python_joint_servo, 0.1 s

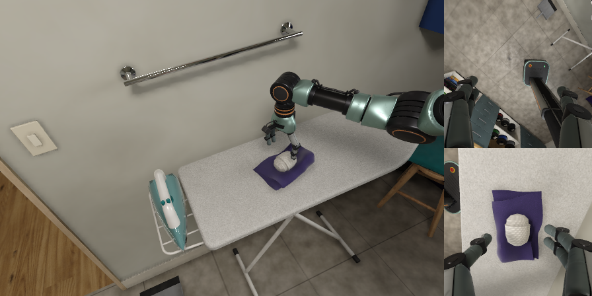R joints 18 37 72 35 -93 20, 488 -508 994, 1 0 -100, 86 -52 1, 87, tips 0 -53 146, 12 51 147, -12 51 147. L joints 12 121 139 -60 76 -48, 314 325 1341, 0 0 -100, 0 -100 0, 126, tips 0 75 145, 12 -74 147, -12 -74 147. Torso joints 919. Camera 352 158 1635, 36 -64 -68, -92 -39 -11
right.servo_j([0.316, 0.649, 1.257, 0.612, -1.624, 0.354])
right.gripper.move(0.087)
right.move_thumb(0.000, -0.053, 0.146)
right.move_index(0.012, 0.051, 0.147)
right.move_middle(-0.012, 0.051, 0.147)
left.servo_j([0.217, 2.108, 2.425, -1.041, 1.334, -0.841])
left.gripper.move(0.126)
left.move_thumb(0.000, 0.075, 0.145)
left.move_index(0.012, -0.074, 0.147)
left.move_middle(-0.012, -0.074, 0.147)
torso.move(0.919)

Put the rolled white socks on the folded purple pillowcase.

right.servo_j([0.384, 0.560, 1.286, 0.522, -1.705, 0.390])
right.gripper.move(0.086)
right.move_thumb(0.000, -0.052, 0.146)
right.move_index(0.012, 0.052, 0.147)
right.move_middle(-0.012, 0.052, 0.146)
left.servo_j([0.217, 2.107, 2.424, -1.042, 1.334, -0.841])
